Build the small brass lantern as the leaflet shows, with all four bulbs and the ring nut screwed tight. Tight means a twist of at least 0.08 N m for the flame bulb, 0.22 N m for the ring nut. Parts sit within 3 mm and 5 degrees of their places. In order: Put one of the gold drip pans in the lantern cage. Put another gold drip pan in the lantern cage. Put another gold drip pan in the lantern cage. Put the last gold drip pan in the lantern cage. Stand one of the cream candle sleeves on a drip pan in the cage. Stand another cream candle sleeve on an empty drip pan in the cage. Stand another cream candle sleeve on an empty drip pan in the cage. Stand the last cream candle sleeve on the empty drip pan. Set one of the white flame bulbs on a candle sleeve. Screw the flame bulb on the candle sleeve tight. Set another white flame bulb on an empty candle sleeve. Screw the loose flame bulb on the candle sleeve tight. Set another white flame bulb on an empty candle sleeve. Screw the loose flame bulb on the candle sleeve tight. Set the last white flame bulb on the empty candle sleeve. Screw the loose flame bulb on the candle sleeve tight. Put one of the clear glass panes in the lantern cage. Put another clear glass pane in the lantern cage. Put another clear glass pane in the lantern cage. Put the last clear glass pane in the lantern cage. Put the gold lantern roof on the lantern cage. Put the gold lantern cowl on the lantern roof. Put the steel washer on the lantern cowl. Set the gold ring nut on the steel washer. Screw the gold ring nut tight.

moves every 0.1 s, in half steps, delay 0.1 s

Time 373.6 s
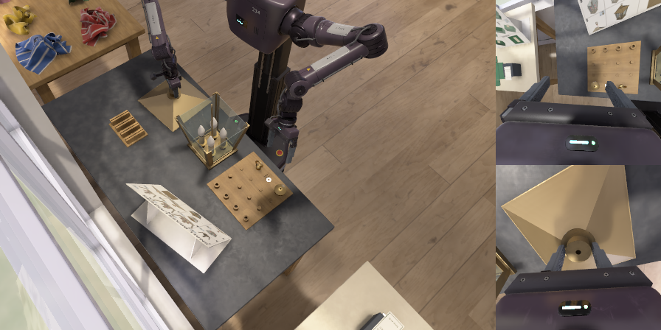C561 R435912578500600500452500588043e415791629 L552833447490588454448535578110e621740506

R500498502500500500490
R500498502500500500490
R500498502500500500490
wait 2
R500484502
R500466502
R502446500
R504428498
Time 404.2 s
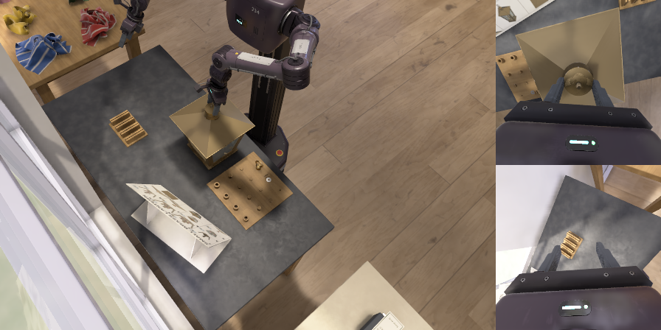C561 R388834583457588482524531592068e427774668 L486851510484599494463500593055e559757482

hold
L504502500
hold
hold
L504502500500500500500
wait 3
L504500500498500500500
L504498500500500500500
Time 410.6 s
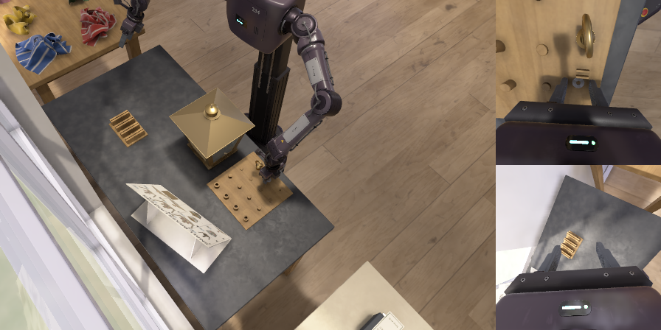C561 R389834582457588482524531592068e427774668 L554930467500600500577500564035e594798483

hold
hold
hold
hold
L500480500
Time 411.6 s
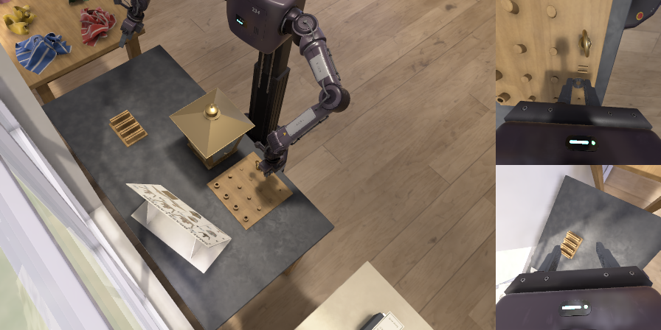C561 R389834582457588482524531592068e427774668 L550911469499600500577501564022e602788483

L451402529
L446404533
L444406535e481472490
L442406534e467470487
L440406536e463468484
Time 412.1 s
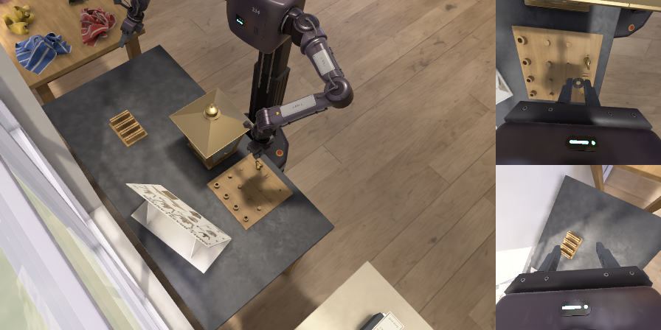C561 R389834582457588482524531592068e427774668 L534884478500600500577501564022e600780482

L440410538500502500500
L440410538
L440410538e441450488
L440410538e432422493
L440412540e425404505
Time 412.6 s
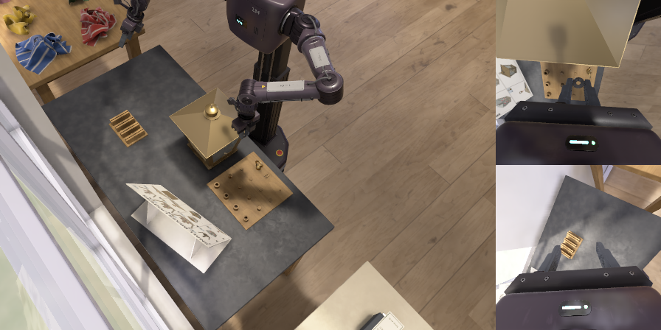C561 R389834582457588482524531592068e427774668 L517859488499600499577501563022e587766479

L440414542e430412513
L437416544e432420521
L435422548e429426527
L433430552e429434531
L430456555e423460528
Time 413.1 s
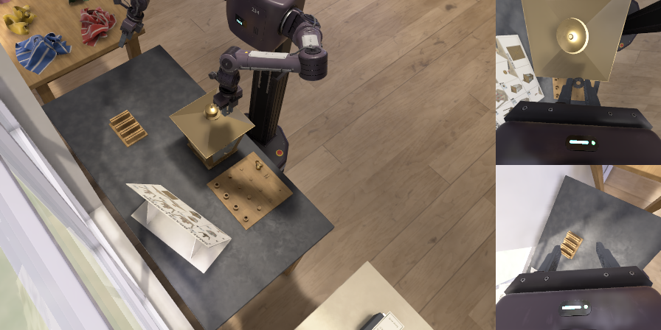C561 R388834583457588482524531592068e427774668 L498836501500600499577501563022e568743485

L432482554e421486522
L450512541e434506514
L472532523
L491532509
L504522502
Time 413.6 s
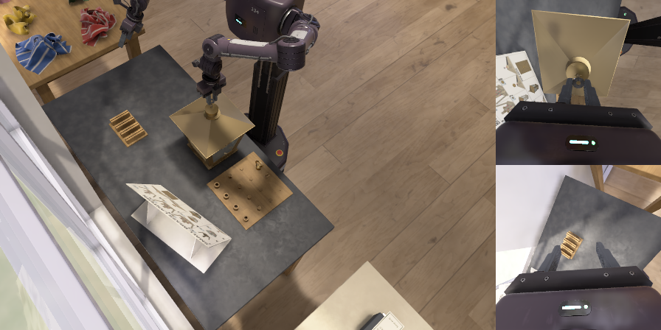C561 R388834583457588482524531592068e427774668 L486839510500600500577500563022e553744489

L506510501
hold
L502498500500498500500
hold
L504500500
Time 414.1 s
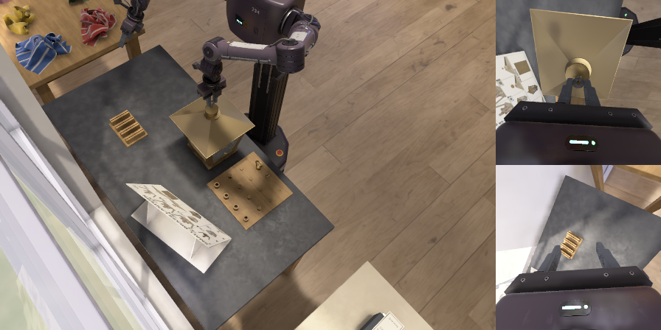C561 R388834583457588482524531592068e427774668 L486841510500600500577500564022e553745488

hold
hold
L504498500
hold
hold
L502502498
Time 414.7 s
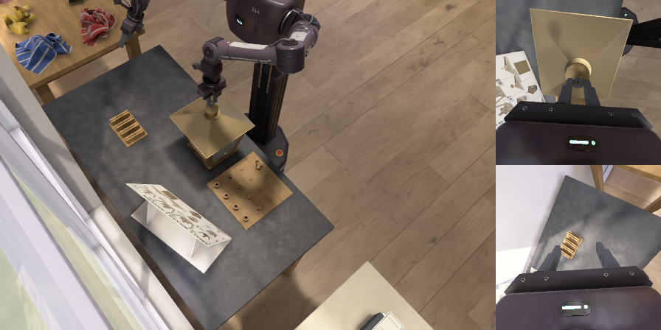C561 R389834583457588482524531592068e427774668 L486841510500600500577500564022e553745488

L502506496
L504508496
L504508498
L504508500
L504508500
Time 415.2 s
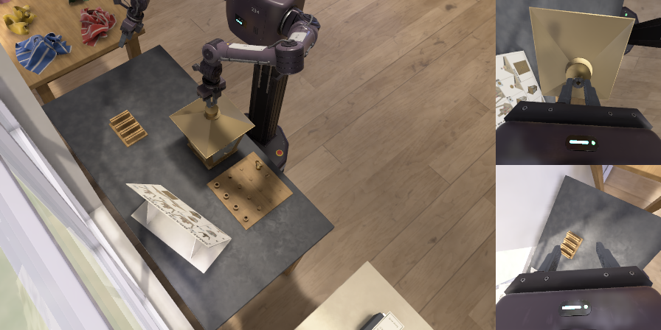C561 R388834582457588482524531592068e427774668 L486843509500600500577500564022e552746488

L504498500
hold
hold
hold
hold
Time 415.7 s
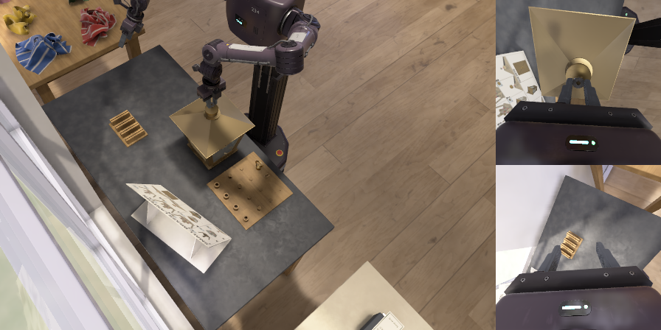C561 R388834583457588482524531592068e427774668 L486843510500600500577500564022e552746488

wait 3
L504498502
L504500502
L502504500
L502508500
L504510500
L504510500
L504510500
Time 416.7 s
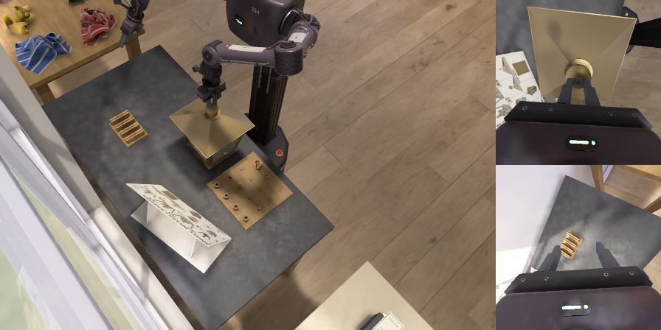C561 R388834583457588482524531592068e427774668 L486845510500600500577500564022e552747487

L504510500
L504508500
L504504500
hold
hold
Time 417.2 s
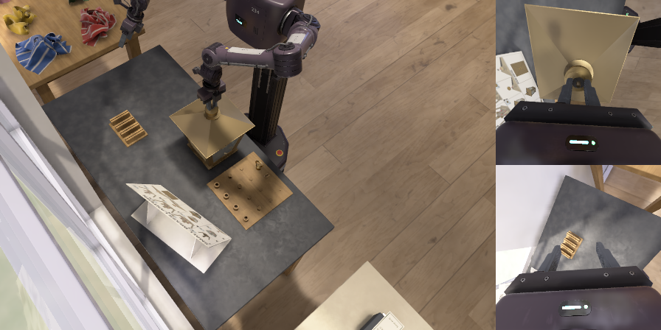C561 R388834583457588482524531592068e427774668 L486847510500600500577500564022e551748487

hold
hold
hold
L504500500
hold
hold
L504498500500500500515
L504498500500500500513
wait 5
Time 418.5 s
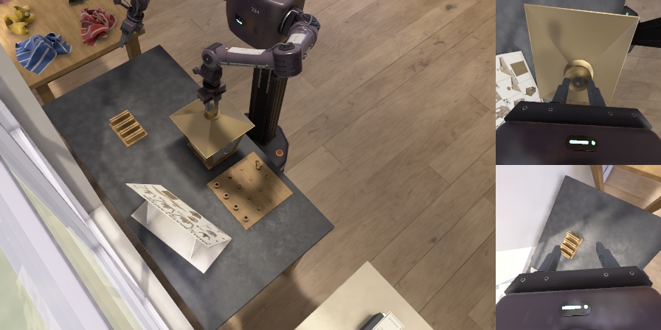C561 R388834583457588482524531592068e427774668 L486847510500600500577500564035e551748487

L504486500
L504466500
L508452497
L517450494
L538462480500498500500
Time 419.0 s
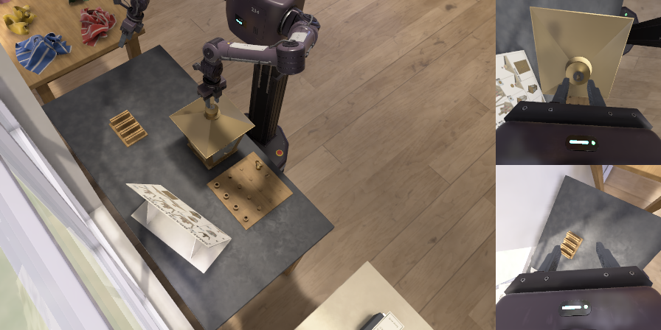C561 R388834583457588482524531592068e427774668 L487838509500600500577500564035e555744488

L566480462500494500500e567490489
L583510450500492500500e578506484
L587540450500494500500e574526479
L583564456502494500500e566538480
L574578463500494500500e556542483
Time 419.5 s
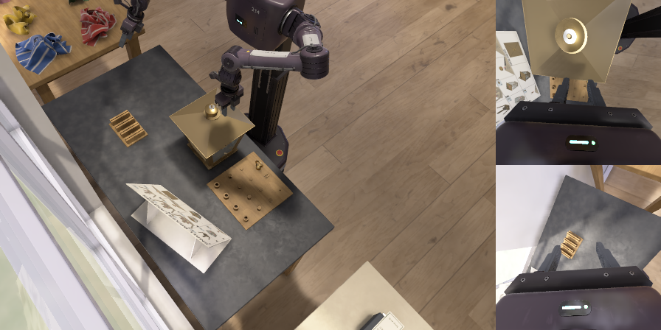C561 R389834582457588482524531592068e427774668 L508844497499600500573500569035e576748483

L569584469500496500500e545542488
L565586472500496500500e548560487
L563590474498494500500e550578487
L565592474498494500500e551582493
L563594476500492500500e550578499
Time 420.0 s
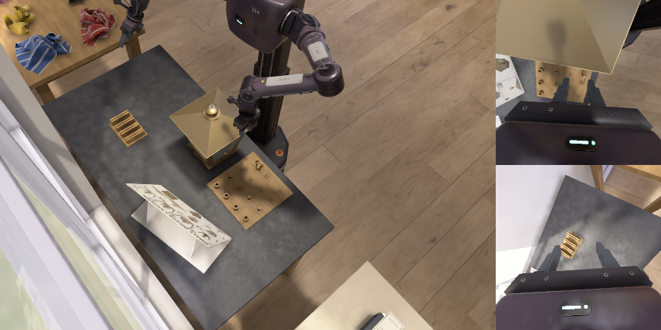C561 R388834583457588482524531592068e427774668 L526869489500600500569500572035e591766480

L560596478500490500500e544572504
L556598479500488500500
L550598483498486502500
L539594488498488502500e508544505
L531588491500488500500e500550504
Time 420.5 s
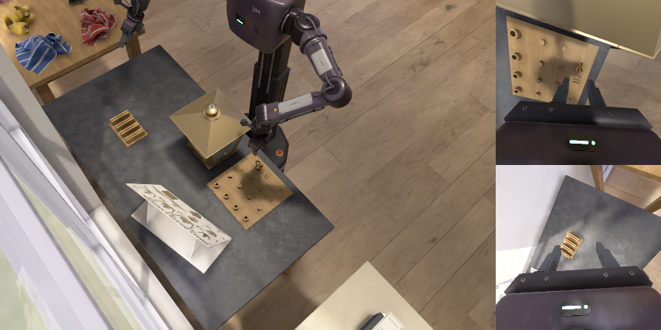C561 R389834582457588482524531592068e427774668 L540897483500600500561500580035e599782482

L520574496500490500500e488540501
L510560499e480528498
L504542500e480516496
L502524502e488514499
L500510500e492508499
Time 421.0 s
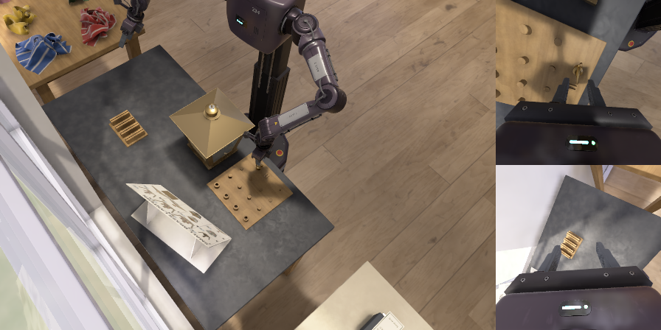C561 R389834582457588482524531592068e427774668 L542912482500600500557500582035e596790482

hold
hold
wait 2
L502500502500498500500
L502504502
L500518502500502500500
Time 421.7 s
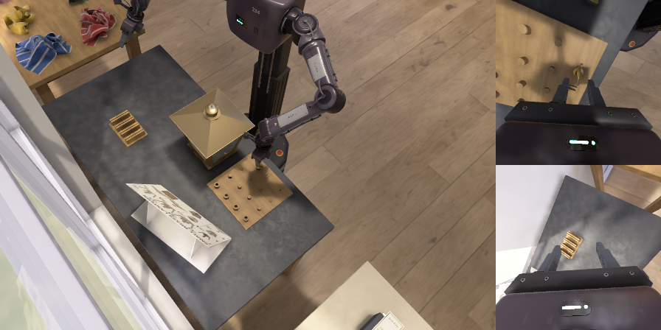C561 R389834582457588482524531592068e427774668 L543913482500600500556500583035e595790482

L498532502
L500540502500502502500
L500538500
L502528500498502500500
L502516502498502500465
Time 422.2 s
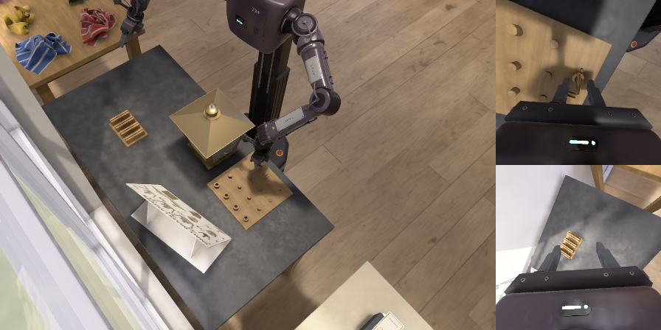C561 R389834582457588482524531592068e427774668 L542922482500600500558500581035e591795482

L504508502500500500500
hold
hold
hold
hold
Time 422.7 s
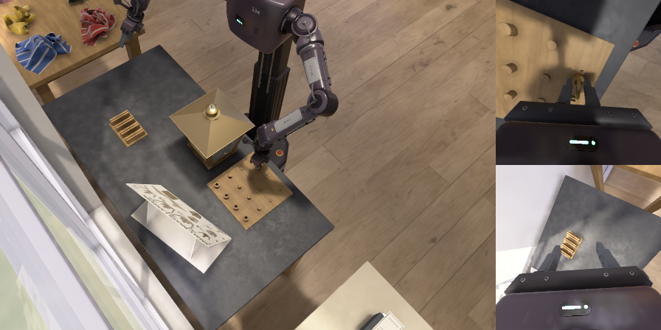C561 R389834582457588482524531592068e427774668 L542924483500600500558500581008e590796482

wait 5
L500500500
hold
hold
L500478502
L500454502
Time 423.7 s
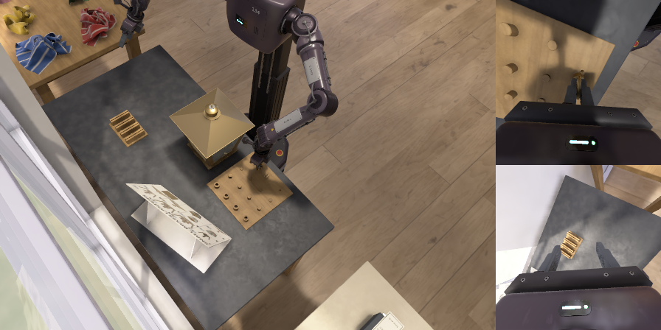C561 R389834582457588482524531592068e427774668 L542922483500600500558500581007e591795482

L496428500e519462496
L492408503e522452496
L480394504e520454498
L469388505e512456497
L463386508
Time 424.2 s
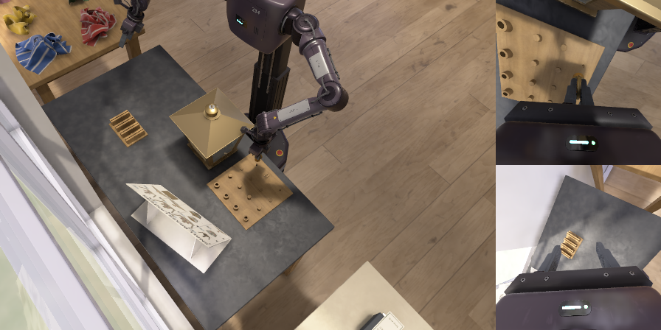C561 R389834582457588482524531592068e427774668 L537896483499600500558501581007e598783481

L459388510
L454390514
L450390515
L448392519e459448490
L445396523e446424493
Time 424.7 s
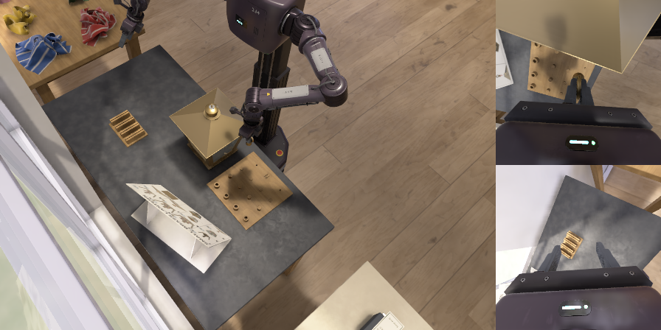C561 R389834582457588482524531592068e427774668 L524866486500600500558500581007e593772480

L443398526500498500500e438406502
L443398530e441406510
L440400534e440412518
L440404538e439418526
L437410544e436420534
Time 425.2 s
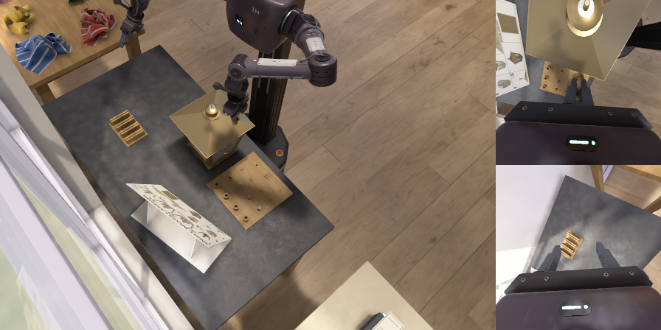C561 R388834583457588482524531592068e427774668 L507838495500600499557501582007e577747484

L433420550e434432536
L430442555e427456531
L432468556e425478525
L448500541502498500500e436498516
L465526525
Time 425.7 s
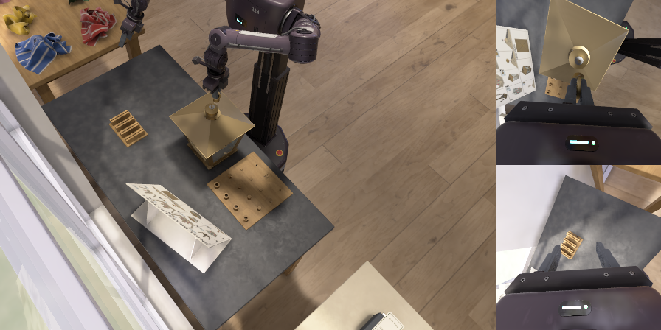C561 R388834583457588482524531592068e427774668 L488826509501600500557500582007e558736491

L487530511500498502500
L502522502
L506510501
L506502501
hold
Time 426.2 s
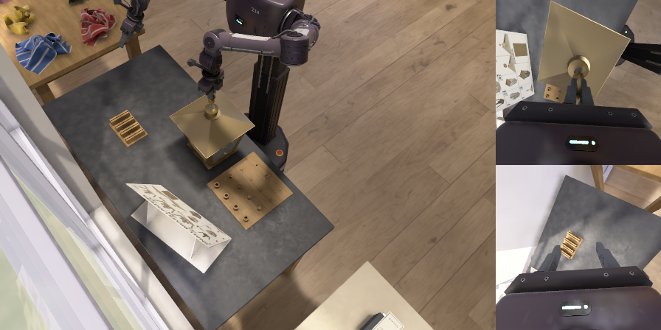C561 R389834582457588482524531592068e427774668 L486831510500600500556500583007e555739491

hold
L502498500
hold
hold
hold
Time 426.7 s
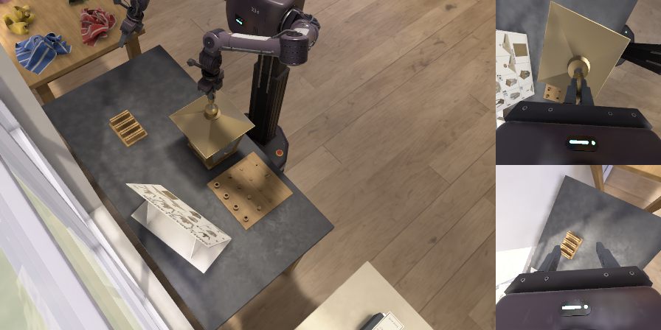C561 R388834583457588482524531592068e427774668 L486831510500600500556500583007e555739491

hold
hold
L504502500
L504504498
L506508499
L506508499
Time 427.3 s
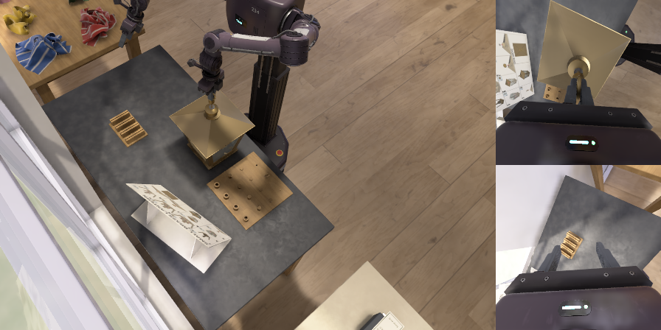C561 R388834583457588482524531592068e427774668 L486832510500600500556500583007e555739490

L504510500
L504510500
L504510500
L504508500
L504508500
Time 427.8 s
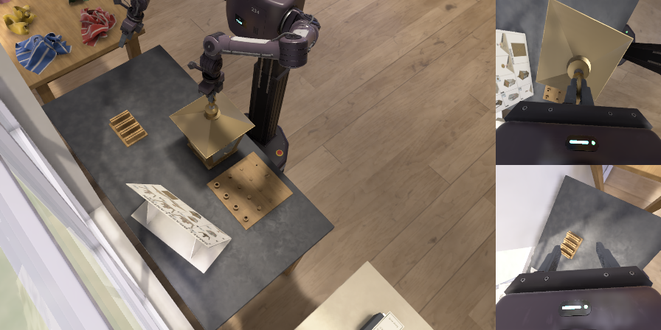C561 R388834583457588482524531592068e427774668 L486835510500600500556500583007e554741490

L504510500
L504510500
L504508500
L504498500
hold
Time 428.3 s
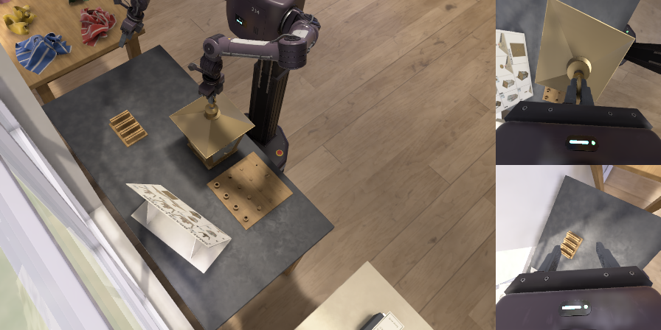C561 R389834583457588482524531592068e427774668 L486837510500600500556501583007e554742489

hold
hold
hold
hold
L502498502
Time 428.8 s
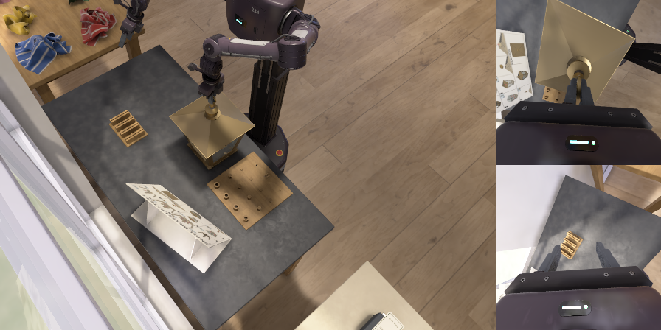C561 R388834583457588482524531592068e427774668 L486837510500600500556500583007e554742489

L502496502
L502498502
L502502500
L502506500
L504508500
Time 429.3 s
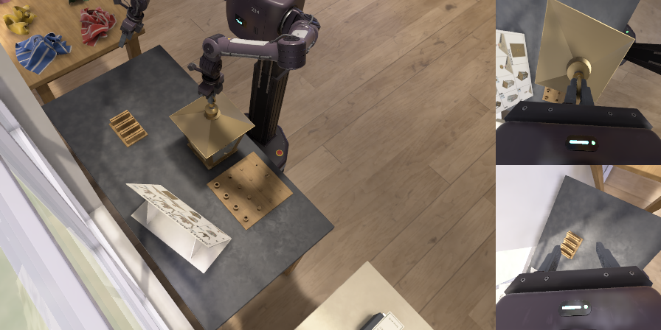C561 R388834583457588482524531592068e427774668 L486837510500600500556500583007e553742489

L504508500
L504508500
L504508500
L504508500
L504498500500500500500
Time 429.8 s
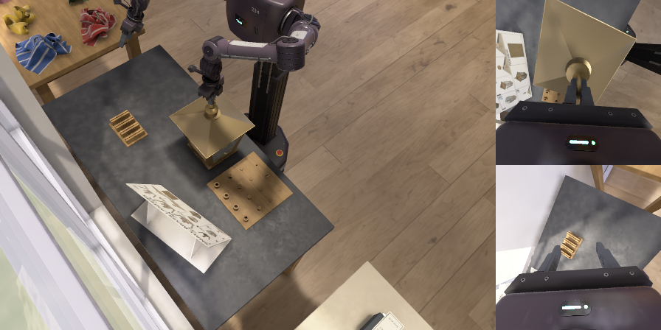C561 R388834583457588482524531592068e427774668 L486840510500600500556500583007e553743489

hold
hold
hold
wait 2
L502498500500536500500
L502500500500574500500
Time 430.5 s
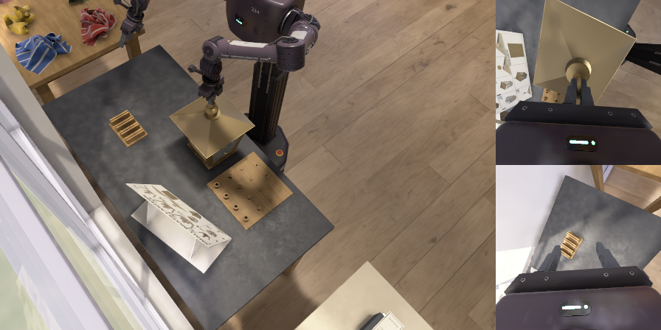C561 R388834583457588482524531592068e427774668 L486840510500600500559500580007e553743489

L502500500500594500500e495480514
L502500500500604500500
L504500500500608500500
L504500500500610502500e494476518
L504500500500612500500
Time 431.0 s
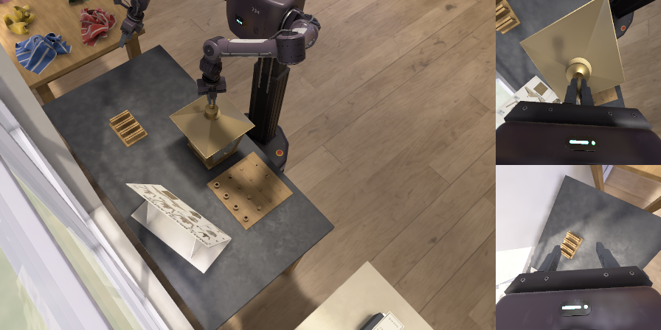C561 R388834583457588482524531592068e427774668 L486840510500600500600500498007e552737493

L504500500500612500500
L504500500500610502500e494476520
L506500501500610500500
L506500501500610500500
L506500501500610500500e497496506
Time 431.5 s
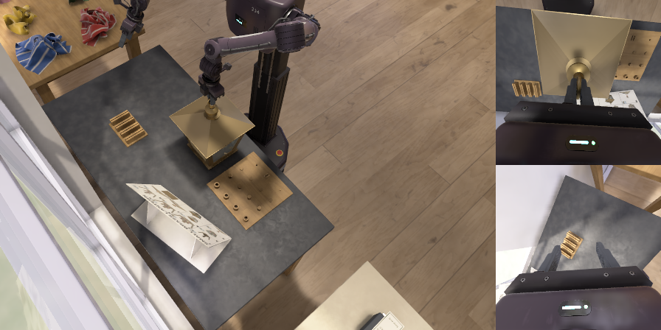C561 R388834583457588482524531592068e427774668 L486840510500600500546500411007e551730499

L506500501500610500500e499508494
L506500501500608500500
L506500501500588500500e495496506
L506500501500562502540e499510492
L506500499500536500540
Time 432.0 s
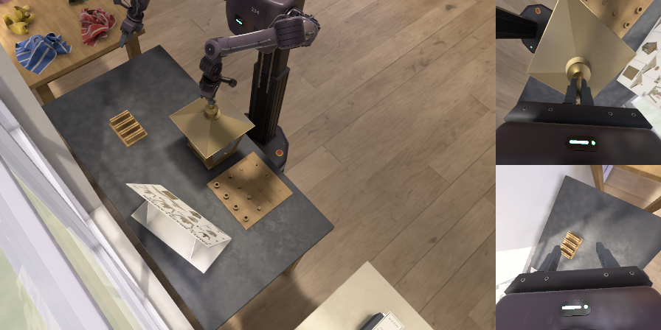C561 R388834583457588482524531592068e427774668 L486840510500600500455500411007e551730498

L506500499500512500540
L504498500500472502540
L502498502500432502529
L502498502500408500500
L502500500500396500500
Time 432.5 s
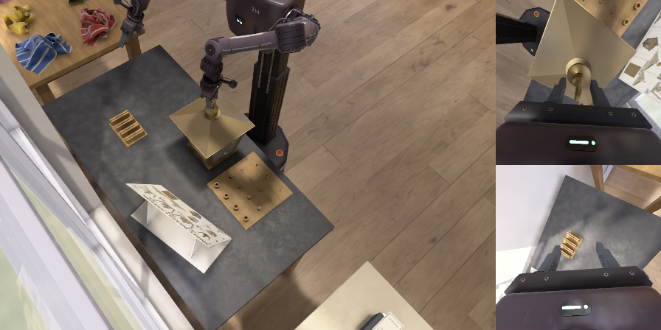C561 R389834583457588482524531592068e427774668 L486840510500600500477500403048e552734495

L502500500500390502500
L502498500500390502500
L504498500500390500500e497522488
L504500502500390500500
L502500502500390500500
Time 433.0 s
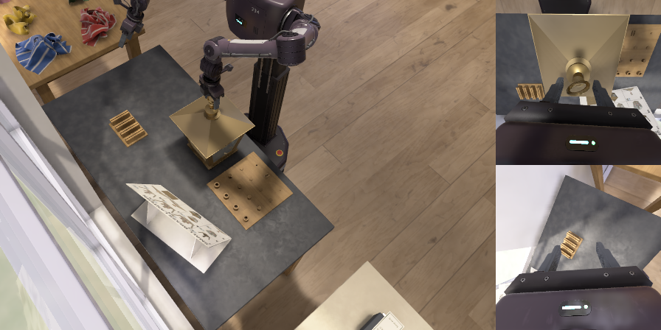C561 R388834582457588482524531592068e427774668 L486840510500600500574500432057e553741490

L502498500502390500500e497522490
L502498500500390500500
L504500500500390500500
L504500500500390500500e496512496
L502500498500392500460e496496504
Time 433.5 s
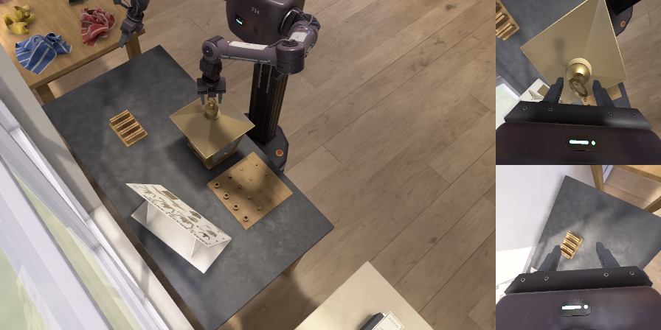C561 R388834583457588482524531592068e427774668 L486840510500600500595500532057e553746487

L502498500500414500460
L504498500500438500460
L504498500500462500460
L504500500500488502463
L504500500500530500500
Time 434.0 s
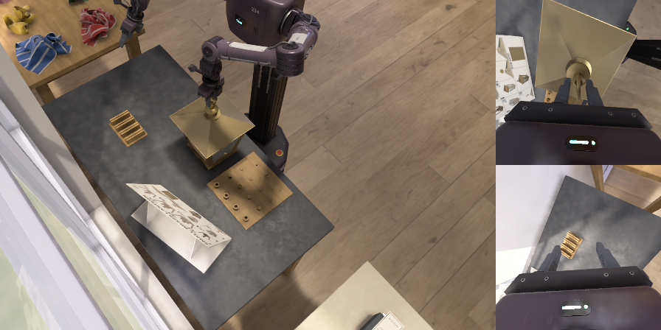C561 R388834583457588482524531592068e427774668 L486840510500600500558500581017e553748487

L504500500500568500500e493484509
L502498500500592500500
L502498500500606500500
L504498502500610502500e497476514
L504498502500610502500
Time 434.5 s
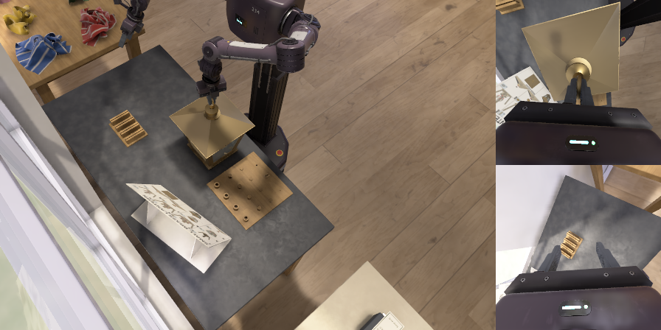C561 R388834583457588482524531592068e427774668 L486840510500600500598500519007e553742490

L504498502500610500500
L504498502500610500500e494476518
L506498503500612502500
L506498501500612500500
L506498501500610500500e494476520
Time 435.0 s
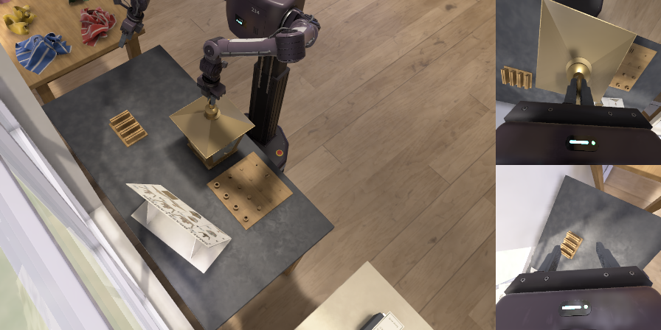C561 R388834582457588482524531592068e427774668 L486840510500600500563500423007e552736494

L506498501500610502500
L506498501500610500500
L506498501500606500500
L506498501500586502500e496496504
L506498499500562500540
